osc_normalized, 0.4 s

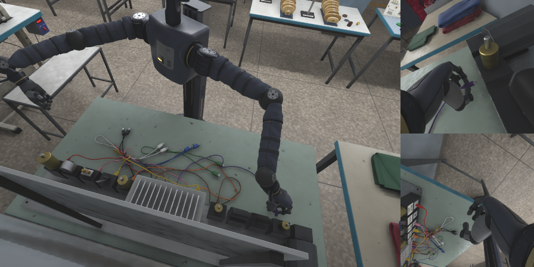R 656 -243 154, -24 91 -34, 9 -33 -94, 10, tips 18 29 107, 18 65 108, 6 43 74, -10 41 66, -22 40 59. L 306 833 27, 22 13 -97, 50 -86 0, 1, tips 18 -35 106, 20 -56 108, 7 -46 62, -10 -43 55, -22 -42 51. Base. Camera 684 677 862, -46 -34 -82, -65 76 5

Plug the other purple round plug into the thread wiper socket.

[0.000, 0.000, 0.000, 0.000, 0.000, 0.000, 0.78, 0.000, 0.000, 0.000, 0.000, 0.000, 0.000, 0.000, 0.000, 0.000, 0.000, 0.000, 0.000, 0.000, 0.000, 0.000, 0.011, 0.009, -0.005, -0.040, 0.058, 0.065, 0.99, 0.000, 0.000, 0.000, 0.000, 0.000, 0.000, 0.000, 0.000, 0.000, 0.000, 0.000, 0.000, 0.000, 0.000, 0.000, 0.000, 0.000, 0.000]
